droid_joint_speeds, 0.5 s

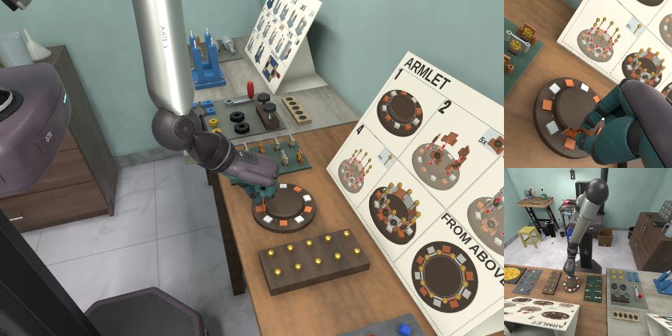R joints -23 66 -26 125 -9 -48 35, 462 -18 45, 7 -1 -100, 99 -10 7, 0, tips 15 40 124, 17 54 126, 6 45 63, -10 43 56, -22 42 51. Torso joints 809. Base. Camera 357 -486 525, 15 75 -64, 97 -24 -7

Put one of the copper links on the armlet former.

[0.01, 0.05, 0.02, -0.03, 0.02, -0.01, 0.00, 1.00, 0.000, 0.000, 0.000, 0.000, 0.000, 0.000, 0.000, 0.000, 0.000, 0.000, 0.000, 0.000, 0.000, 0.000, 0.000, 0.000, 0.000, 0.000, 0.000]
